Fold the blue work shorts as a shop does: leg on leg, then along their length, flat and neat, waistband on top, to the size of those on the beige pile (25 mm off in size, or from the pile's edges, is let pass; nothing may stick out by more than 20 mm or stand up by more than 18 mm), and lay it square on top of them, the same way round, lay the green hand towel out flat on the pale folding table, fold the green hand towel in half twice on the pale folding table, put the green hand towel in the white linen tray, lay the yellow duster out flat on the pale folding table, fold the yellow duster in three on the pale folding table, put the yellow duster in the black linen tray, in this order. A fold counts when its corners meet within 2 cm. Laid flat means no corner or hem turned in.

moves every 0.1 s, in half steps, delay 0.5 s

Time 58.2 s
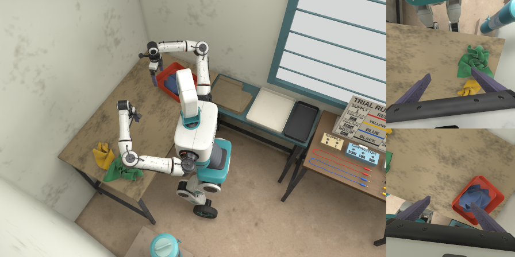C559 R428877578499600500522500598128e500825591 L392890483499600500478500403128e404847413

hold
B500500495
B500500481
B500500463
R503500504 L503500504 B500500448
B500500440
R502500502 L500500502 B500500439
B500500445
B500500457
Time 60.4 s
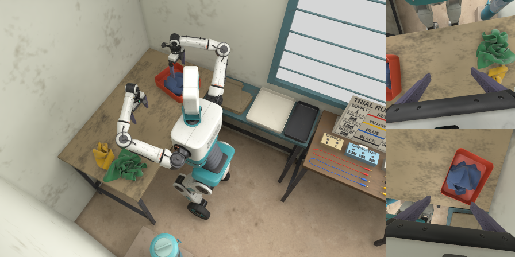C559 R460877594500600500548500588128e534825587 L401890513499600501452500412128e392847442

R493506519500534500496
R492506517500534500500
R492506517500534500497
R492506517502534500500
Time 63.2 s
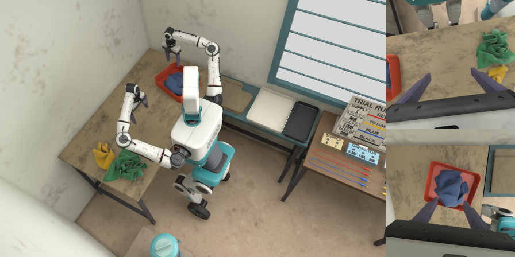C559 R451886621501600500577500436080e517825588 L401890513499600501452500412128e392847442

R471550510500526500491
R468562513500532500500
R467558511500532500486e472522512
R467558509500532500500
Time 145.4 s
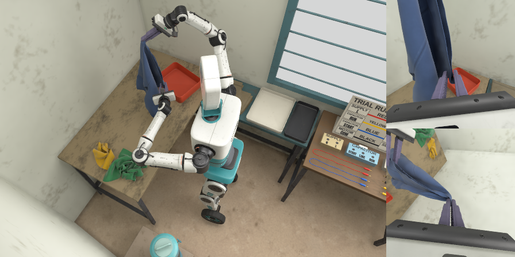C559 R421774555418557497444419481004e525791575 L440855546488533594598487517014e420843414

hold
hold
hold
hold
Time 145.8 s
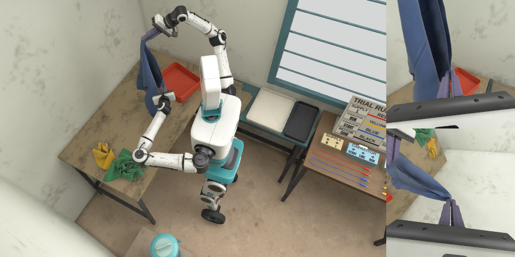C559 R421774555418557497444419481004e525791575 L440856546488533594598488517005e420843414

hold
hold
hold
hold
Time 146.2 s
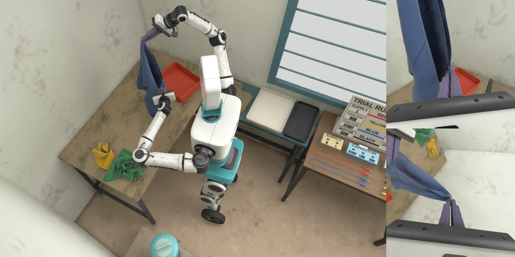C559 R421774555418557497444419481004e525791575 L440856546488533594598487517003e420843414

hold
hold
hold
hold
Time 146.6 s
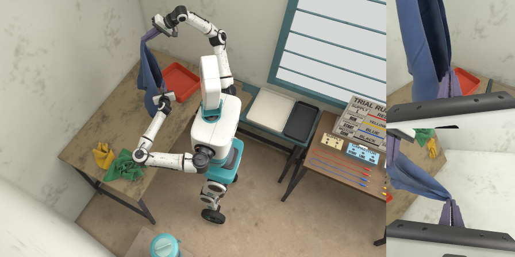C559 R421774555418557497444419481004e525791575 L440856546488533594598487517003e420843414

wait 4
R497500509498504502500 L481490483495500507500
R492500515496508503500 L464480463488500516500
R489500518494508503500 L457476458485500518500e502430459
R489502518496508503500 L456478460485498518500
R489504520496510503500 L454478462485498520500
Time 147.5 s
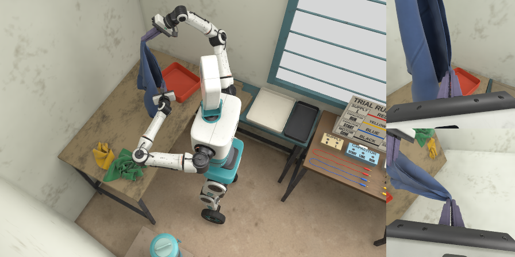C559 R421774555418557497444419481004e525791575 L440856546488533594598487517003e420843414

R489504518494510503500 L454478462483498521500
R488506516494508503500 L454476464485500518500
R489508518496508503500 L455478466485500518500
R487508518496510503500 L451478469485498518500e513460478
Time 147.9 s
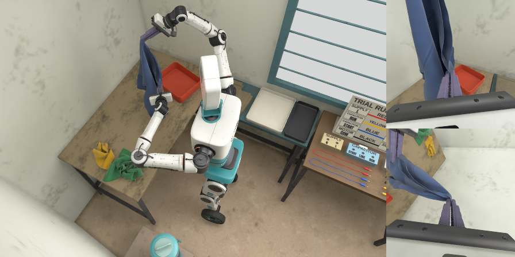C559 R419774558417556499445418486004e525792575 L432852539484539591598499518003e420831406

R487508518494510503500 L451478471485498518500
R486510516494510503500 L451476471485500518500
R484510517496508503500 L451478471485500518500
R484510517496508501500 L451476473485498520500
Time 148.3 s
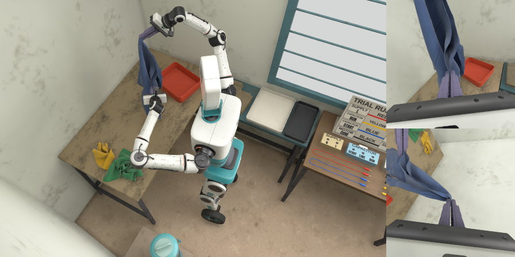C559 R417776563416555503445417493004e524792576 L422847532477546586597516517003e422822400

R484512517494510501500 L452476475485498520500
R484512517494510503500 L454476477487500518500
R484512517497508505500 L452478479487500518500
R482514515497508505500 L450476479485498520500
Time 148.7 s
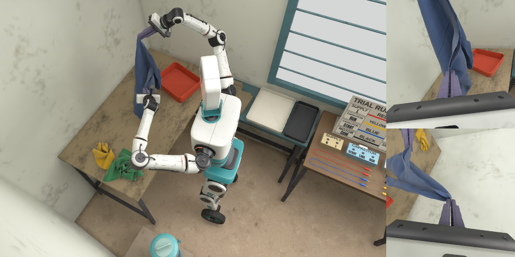C559 R414778566416554507446416499004e524793576 L412842525470552580594531515003e425816396

R482518515494508503500 L453476481485498520500
R482522515494508503500 L453476483487498520500
R482524515495510505500 L451478483487498520500
R482526515497510505500 L449478485485498520500e509482509
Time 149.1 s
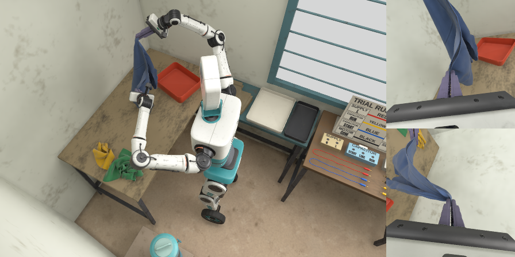C559 R410781570416553511447415506004e523794577 L401837520462556574588546511003e426812396

R480530517497508505500 L447476486487498520500
R480534517495508505500 L448474488487498520500
R480538517494508503500 L446476490485498520500
R480540515496508503500 L446476492485500522500
